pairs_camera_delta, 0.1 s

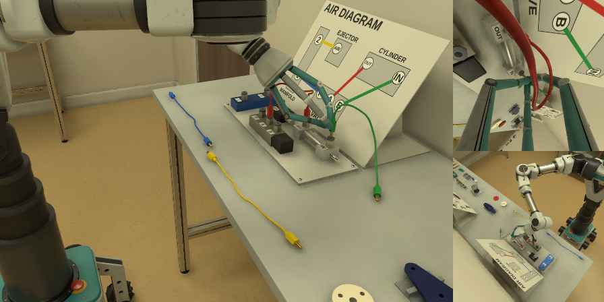R 220 -59 868, 71 70 4, 57 -55 -61, 2, tips 0 -3 196, 9 2 198, -10 2 198. Base. Camera 494, 0 -85 -52

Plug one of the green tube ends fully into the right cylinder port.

position x=+2 y=+7 z=+6 rotation rx=+0.2 ry=+0.2 rz=-0.3 grip=-2 thumb thumb_x=+0 thumb_y=+4 thumb_z=-2 index index_x=-15 index_y=-6 index_z=-6 middle middle_x=+15 middle_y=-6 middle_z=-6
